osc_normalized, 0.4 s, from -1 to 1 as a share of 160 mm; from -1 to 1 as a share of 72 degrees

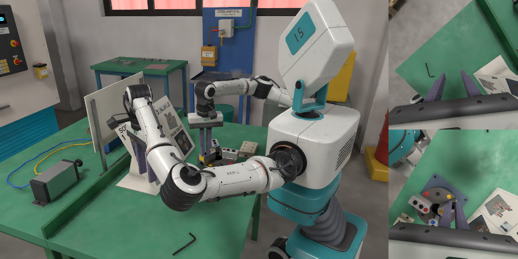R 397 135 135, 0 0 -100, 64 76 0, 10. L 379 441 198, 0 0 -100, 99 -16 0, 50. Base. Camera -234 885 697, 61 -67 -42, -74 -67 -2

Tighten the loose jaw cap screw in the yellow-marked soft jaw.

[0.031, 0.015, 0.000, -0.001, 0.003, -0.552, 0.99, 0.000, 0.000, 0.000, 0.000, 0.000, 0.000, 0.22, 0.000, 0.000, 0.000]
